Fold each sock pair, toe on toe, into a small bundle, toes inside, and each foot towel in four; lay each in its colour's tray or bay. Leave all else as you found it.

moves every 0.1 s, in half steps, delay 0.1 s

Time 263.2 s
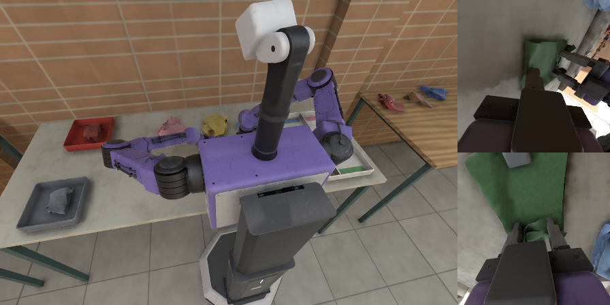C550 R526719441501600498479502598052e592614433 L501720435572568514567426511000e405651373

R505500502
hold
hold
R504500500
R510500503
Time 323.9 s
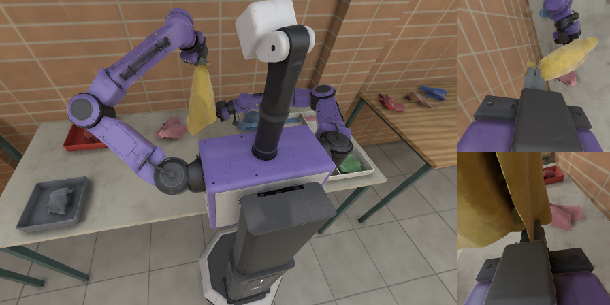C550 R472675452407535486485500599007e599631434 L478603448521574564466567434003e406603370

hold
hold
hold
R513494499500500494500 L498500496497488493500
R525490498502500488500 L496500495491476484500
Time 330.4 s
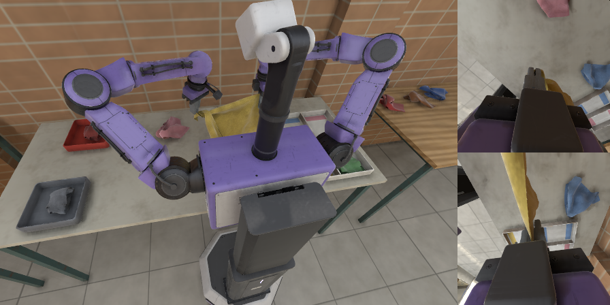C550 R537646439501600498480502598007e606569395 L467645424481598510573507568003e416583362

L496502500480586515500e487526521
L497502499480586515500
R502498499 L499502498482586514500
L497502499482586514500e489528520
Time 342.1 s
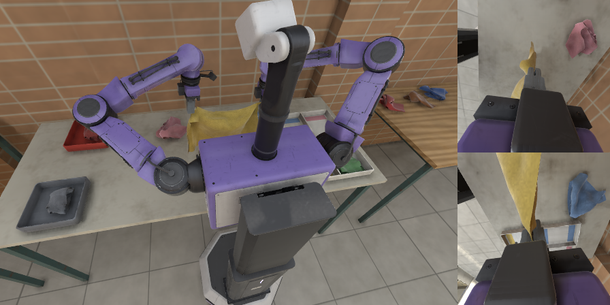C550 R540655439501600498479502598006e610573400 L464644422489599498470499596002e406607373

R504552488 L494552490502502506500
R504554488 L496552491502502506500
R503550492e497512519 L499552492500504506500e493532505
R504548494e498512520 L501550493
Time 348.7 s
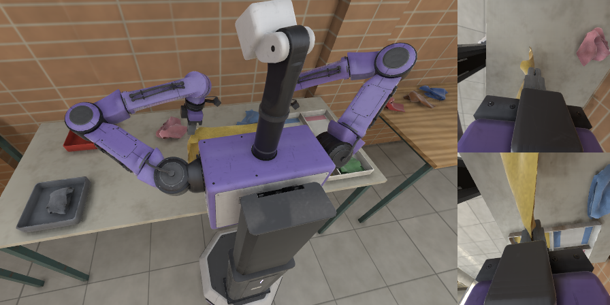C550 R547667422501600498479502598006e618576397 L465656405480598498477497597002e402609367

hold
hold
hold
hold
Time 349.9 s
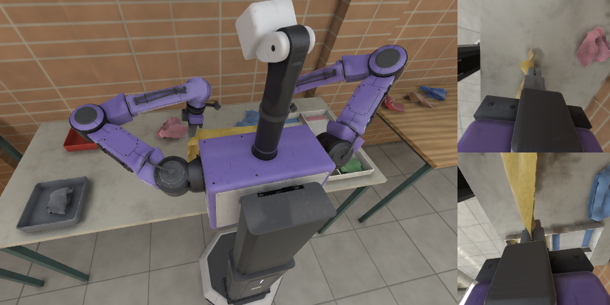C550 R547673426501600498479502598006e618580403 L464663408478598498476496597002e403613370

R495514530 L496512532501500502500
R492512533 L496512536e508516518
R489508537 L496512536501500502500e508518520
R490510539 L493512535501500502500
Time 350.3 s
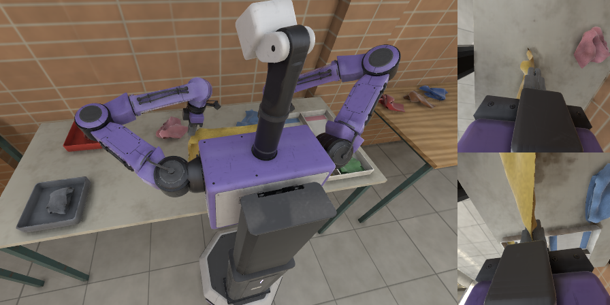C550 R546676432501600498479502598006e615581407 L464666414477597498476496597002e404616374

R490512539 L491512536502500504500
R493518540 L491514536
R493520540 L492516538502498504500
R493522540 L492518538
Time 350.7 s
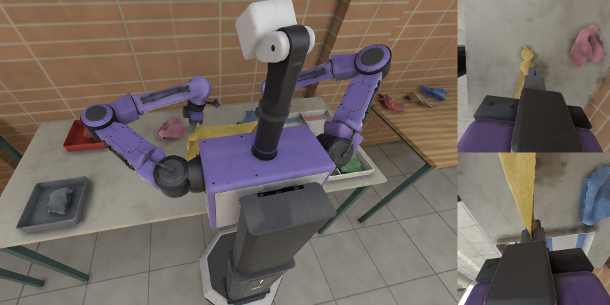C550 R544678438501600498479502598006e612583410 L462667420475597498476495597002e405617376

R490522539 L491522541
R490524539 L491526541501500502500
R490526539 L491528541
R491530536 L492532538502500504500
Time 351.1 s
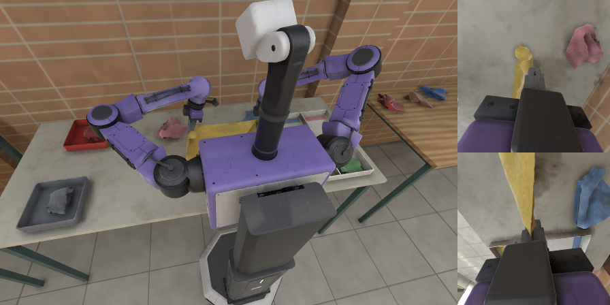C550 R543682445501600498479502598006e609585415 L461671427474597498475495597002e407620379

R492534538 L493534540
R494536537 L494536539502500504500
R494538539 L493536540e515532520
R493538540 L492536538501500502500e514530518
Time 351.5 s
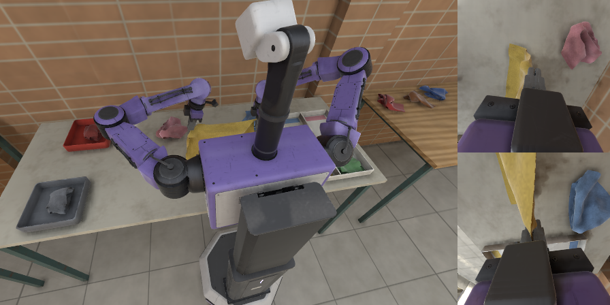C550 R541688451502600498479502598006e605589419 L459677434472596498475494597002e409623382

R493538540 L491536536501500502500e513530516
R493538540 L493536535501500502500e514530518
R494538537 L494540537502500504500
R491538536 L494542537
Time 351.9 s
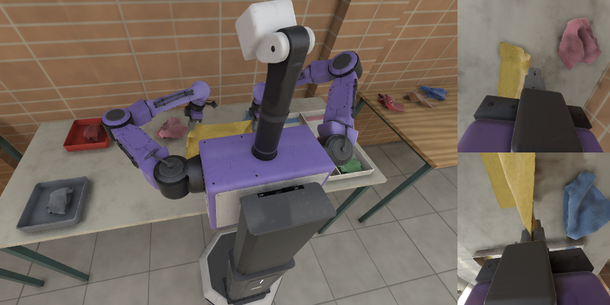C550 R540696459502600498479502598006e600595425 L458684441471596498475494597002e412630386

R493538535 L492540538
R493536535 L494536537501500502500
R495536535 L493534535
R494534533 L493534535502500504500
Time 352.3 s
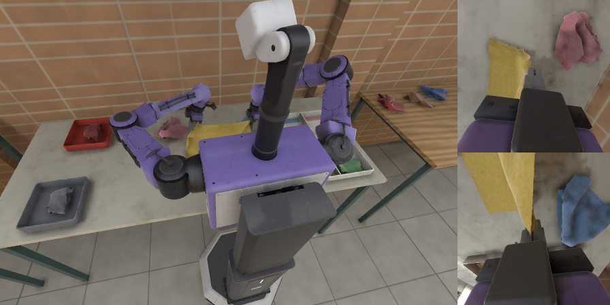C550 R538702465501600498479502598006e596601428 L456691448469595498475494597002e416634389

R495534530 L492534533502498504500
R494532528 L495534530
R497528523 L497528523
R499522518 L498520516501500502500e511520506
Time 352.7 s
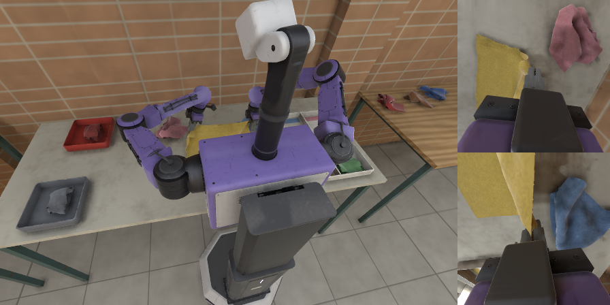C550 R537708470501600498479502598006e593605430 L455697453468595498474493596002e418637391

R500514511 L499512509
L501506502
hold
hold
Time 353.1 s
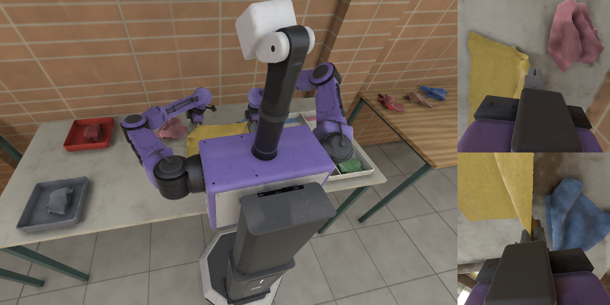C550 R537711473501600498479502598006e592608432 L455700455467594498474493596002e420640392

hold
hold
R500494496507500501500 L500496494
R503488490512500502500 L499490487
R503482486514500503500 L501484482498500501500
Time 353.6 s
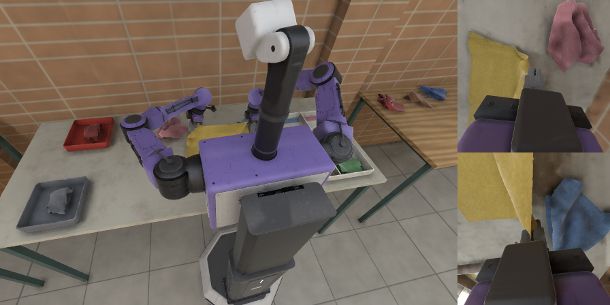C550 R537711472501600500479500598006e592607431 L455699455467594498474493596002e420640392

R504480483514500503500 L502482478
R504478483516500502500 L503480477
R506478482516500502500e514464481 L503480475497500499500
R503478481517500504500 L503480475
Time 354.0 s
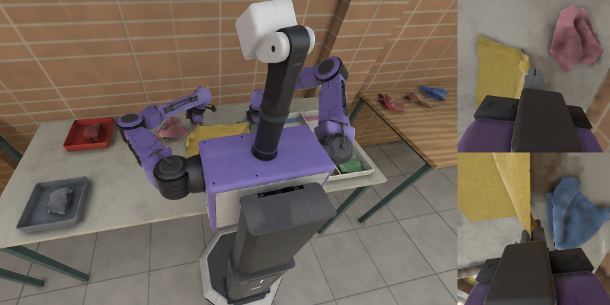C550 R538707470499600510479491597006e594601429 L455696451467594497474493596002e418637391

R505480481515500505500 L502482473
R505486481514500503500 L504488472498498501500
R505490481516500502500 L504492472496498502500
R505498481519500503500 L503496471494498500500
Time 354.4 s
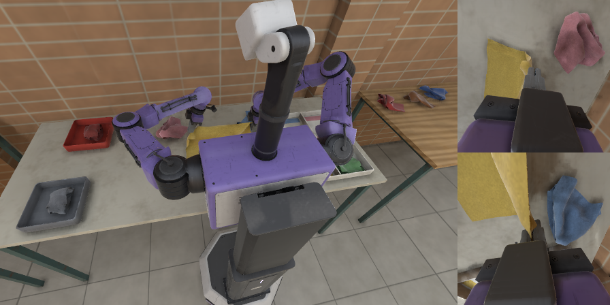C550 R539704466497598519480481596006e596595425 L456693447467594496474494596002e416635389

R504502479519500503500 L502500469489498500500
R505504476519500503500 L502504467489498500500
R506506474519500503500 L505506465487498501500e499500498
R508508471519500505500 L506510463487498501500
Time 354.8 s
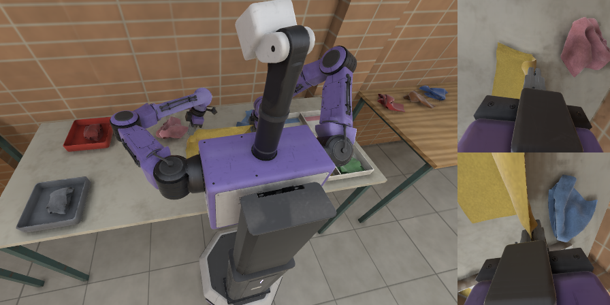C550 R540704463495595530480470593006e592589422 L457694441467594491473499596002e415633389

R507510469519500505500 L506514461487498501500
R507510469519500505500 L504514462487498501500
R508512471521500504500 L504516464489498500500
R506512472521500504500 L503516464487498501500
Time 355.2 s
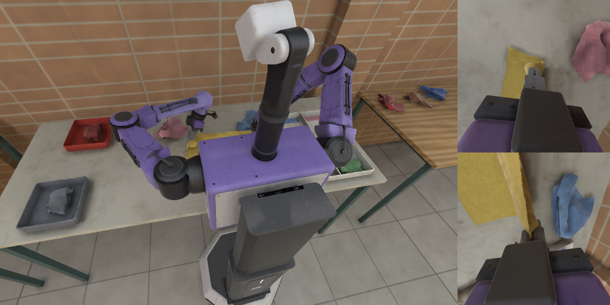C550 R541706457493591541481459589006e590587420 L457696434466593484472506596002e414633388

R504512472521500504500 L505516465487498501500
R504512472519500505500 L505518465487498501500
R504514472519500503500 L505520465488498498500
R504518472517500504500 L504524464488496496500
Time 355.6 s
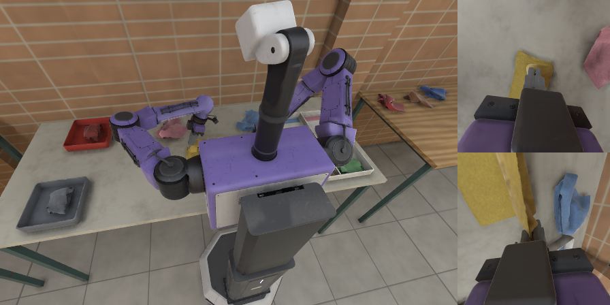C550 R542708452490584553482446582006e594593424 L458699428467591476470514594002e414633388

R502522473517500504500 L504528464487496495500
R505522474517500504500 L504530464485496495500
R505520476517500504500 L504530468485498495500e498524494
R506518478517500504500 L505524474486498497500
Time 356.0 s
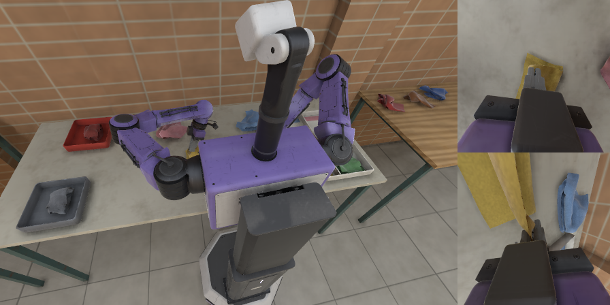C550 R543712447489578561484438577006e594600428 L459704421470590468469523592002e413636387

R505514481517500504500 L503518481488498496500
R503510486 L502512488492498497500
R501504493507500501500
hold
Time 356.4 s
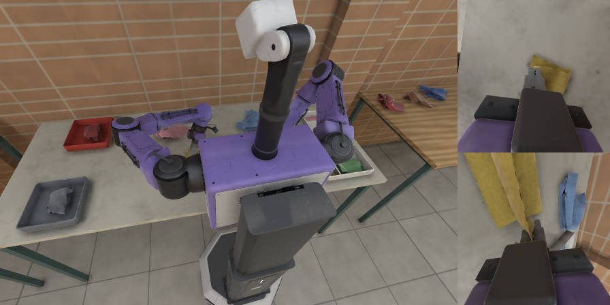C550 R543714445487574566485432572006e592605431 L460707419472588463469528591002e413638387

hold
hold
R500500500
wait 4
L500500500501502502500
L498498501503508503500
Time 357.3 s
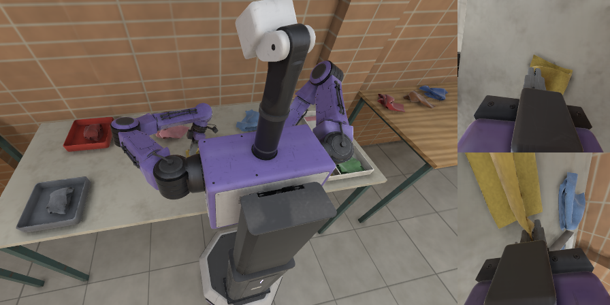C550 R543714444487573567485432572006e592605431 L460707419472588463468528591002e413638387

L497498499507516506500
R497500499 L497498499510522509500
L498500496511524511500
R497500499 L498500496511524511500
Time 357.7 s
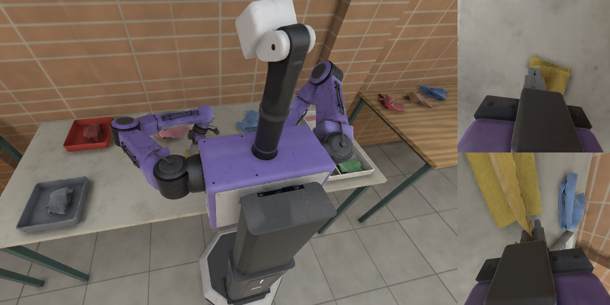C550 R543714444487573567485432572006e592606431 L459707419464589471478522595002e413637387

R497500499 L498500496510524509500
L498500496510526509500
R497500499 L498502496510526509500
R498500501 L496502495511526511500
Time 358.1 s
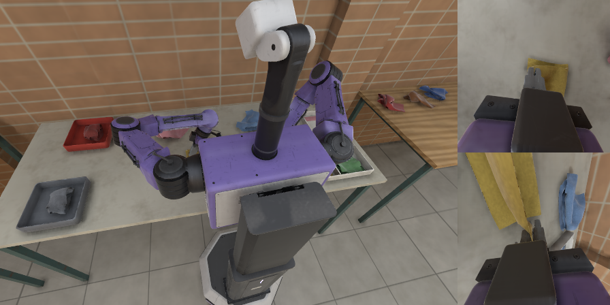C550 R543714444488573567485432572006e591606431 L459707418456588481490516598002e413637387

R496500502 L496502495511524511500
L497500497511524511500
R497502499 L499500498508524510500e499510498
L499500498508524510500
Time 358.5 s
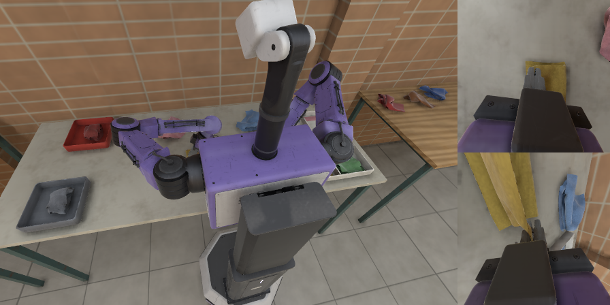C550 R542714444487573567485432572006e591606431 L458707418449586494504510599002e413638386

R497500497 L499500498510524509500
L498500496511526511500
L498498496511526511500
L499498498511524511500
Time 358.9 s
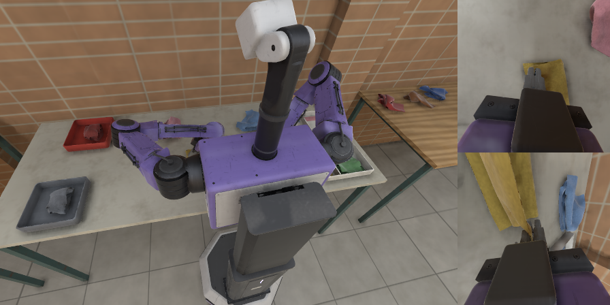C550 R542714444487573567485432571006e591606431 L458707417444583507519504598002e413639386

R500500500 L499498498510522509500
L502500499507516506500
hold
hold
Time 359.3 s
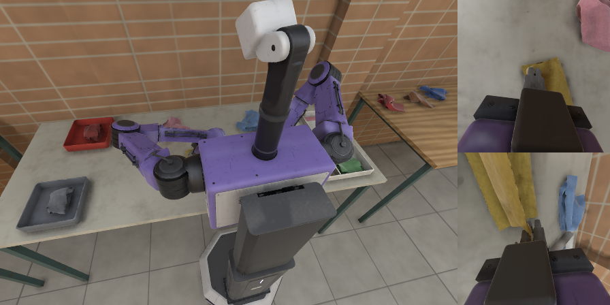C550 R542714444487573567485432571006e590606431 L458707417442579518530501595002e412640385

hold
hold
R499484503493500499500 L500486504501494493500
R499468503484500498500 L501470508503486486500
R500450504479500496500 L501452513503482481500e480478482
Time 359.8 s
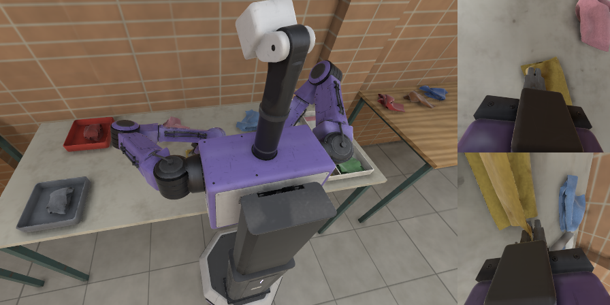C550 R542713444488575566485433573006e591605431 L458706418443580518529499596002e412640385

R500442504476500495500 L501444513504480479500e478478479
R500436506476500495500 L501438513504482479500
R500434504477500497500 L501434513504480479500
R499430503477500497500 L501432513504480479500
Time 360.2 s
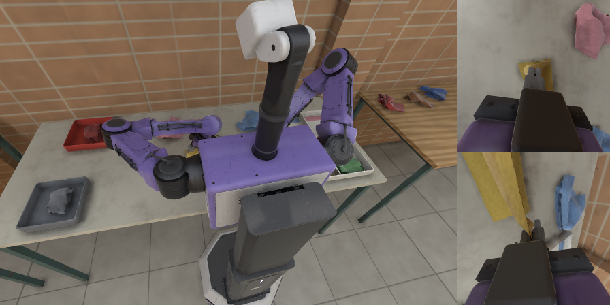C550 R542703445490583555483445581006e595591424 L458696420452587514518494598002e409636382

R498424505479500496500e514424429 L502430514502480480500
R496420506479500496500e515432427 L502432516502480480500
R497418508477500497500e522448433 L502434516504482479500
R497420508477500497500e534468447 L503438518504480479500
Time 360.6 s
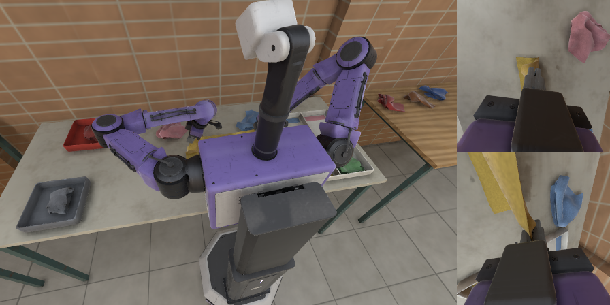C550 R542690446492590543482456588006e598578412 L459684422462592510505491599002e406629379

R497420508476500495500e541486464 L504440520503482477500
R497422508480502489500e529492475 L507444521501482476500
R497420508484502483500e509490481 L508448520498484475500
R497416510486504477500e493486483 L510448520498486473500
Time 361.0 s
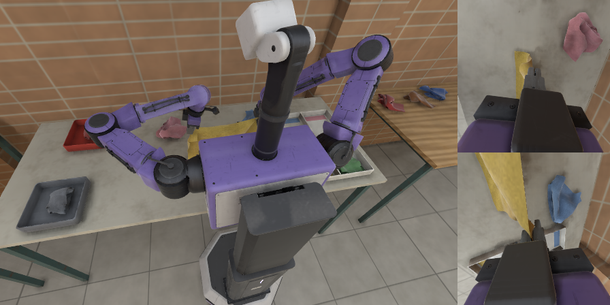C550 R541676448496595532481468593006e605573404 L460674426474596508492489599002e404625376

R497410510488504475500e485484485 L509448518498486473500
R498408512488504475500 L512448519497486471500
R499408513488504477500 L517450519497486471500
R501410517488504477500 L519452520497488471500
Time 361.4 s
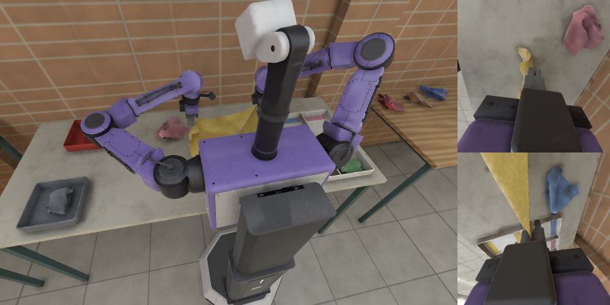C550 R540658450512596524479479595006e602570400 L462663429492600505481494598002e403622374

R501410517488504477500 L521452519499488472500
R503410518488502475500 L521458519499486472500
R505410517489502474500 L524462521499486472500
R507412517490504476500 L527470519497486471500
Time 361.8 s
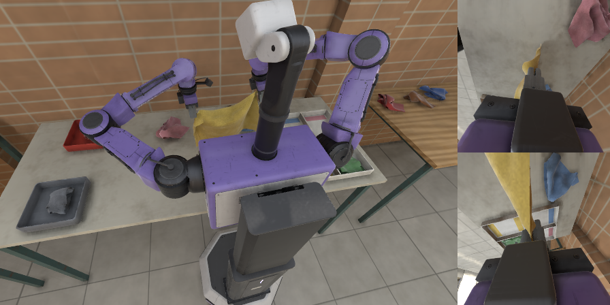C550 R541644453524595518478487597006e596567398 L466657432507600504473498596002e403621374

R508414514490504476500e451490492 L529476518497488471500
R510416509494504474500e451490490 L530482516498486475500e502516506
R511416506497502471500 L533488517500486478500
R512414504500502470500 L537490517499486481500
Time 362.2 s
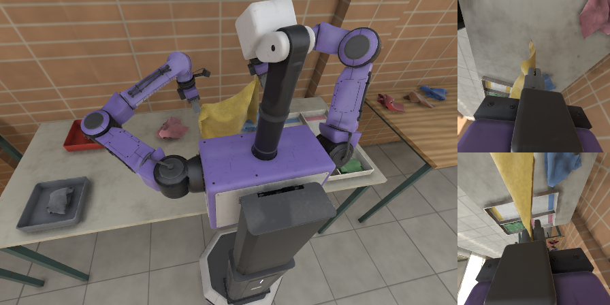C550 R542629455538592513479495598006e588565396 L471652436522597504466504594002e403622375

R510412504502502469500 L542490517499488481500
R512414508502502469500 L546492518499488481500
R512418513502502469500 L549494519501488480500
R512424514502502469500 L548496517501488480500
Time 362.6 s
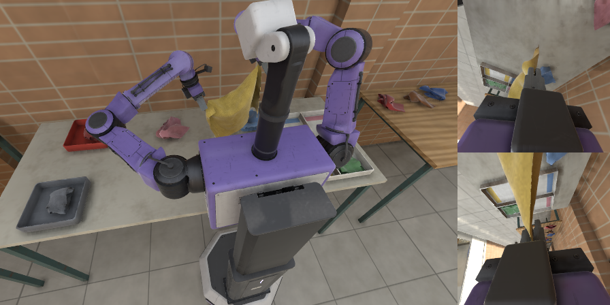C550 R544614456554583513479498598006e578563391 L478651439533594505459510591002e405623377

R512430513502502469500 L544496517501486480500
R510440509502502469500 L537496515499486481500
R507450506503502471500 L529496514499488481500
R503468503502502478500 L519496509499492487500
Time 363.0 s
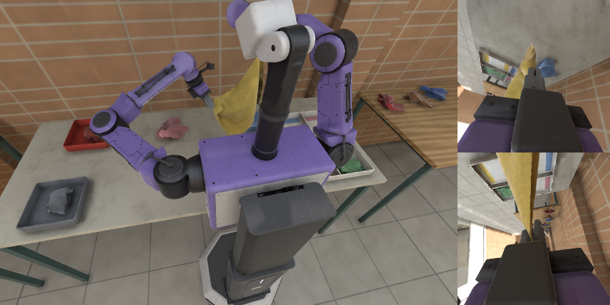C550 R546603458569572513480501598006e568564389 L486650442543590508454515587002e407625379

hold
L503500501501498497500
L502500499
R502500499
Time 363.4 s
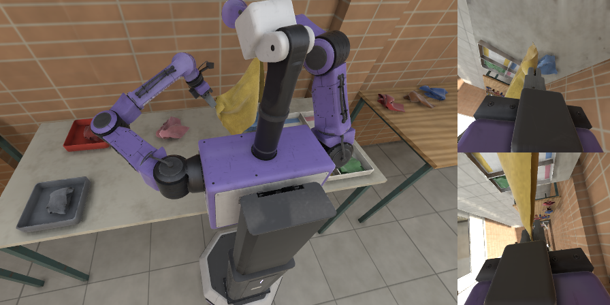C550 R546600458574566513481502598006e563565388 L487650443547588509452517586002e407626380

hold
hold
L500500500500500500513
hold
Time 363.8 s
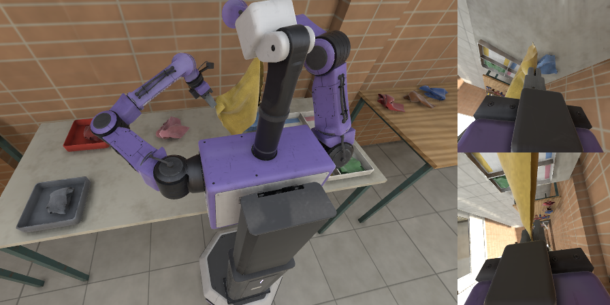C550 R546600458574566513481502598006e563565388 L487650443547588509452517586002e407626379

hold
hold
L500500500500500500515
hold
